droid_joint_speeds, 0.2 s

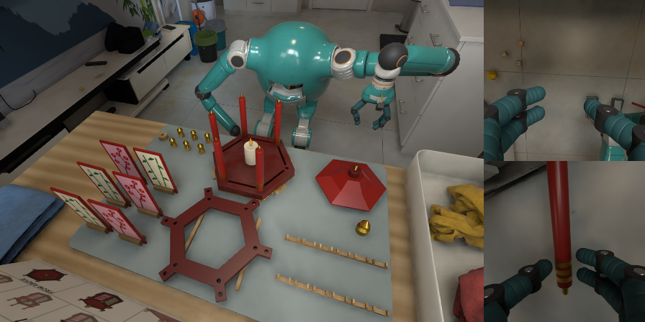R joints 36 55 -76 92 28 -39 87, 86 -282 109, -26 8 -96, 92 -29 -27, 25, tips 0 -21 145, 12 20 146, -12 20 146. L joints 103 108 -31 120 -64 107 -41, 438 344 762, 0 0 -100, 1 -100 0, 40, tips 0 29 145, 12 -28 147, -12 -28 147. Torso joints 128. Base. Camera 1210 192 1340, -62 -27 -74, -33 94 -7

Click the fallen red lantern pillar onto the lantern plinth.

[0.00, -0.04, -0.01, -0.08, 0.01, 0.03, -0.02, 0.80, 0.000, 0.000, 0.000, 0.000, 0.000, 0.000, 0.000, 0.000, 0.000, 0.00, 0.00, 0.00, 0.00, 0.00, 0.00, 0.00, 0.68, 0.000, 0.000, 0.000, 0.000, 0.000, 0.000, 0.000, 0.000, 0.000, 0.000, 0.000, 0.000, 0.00]
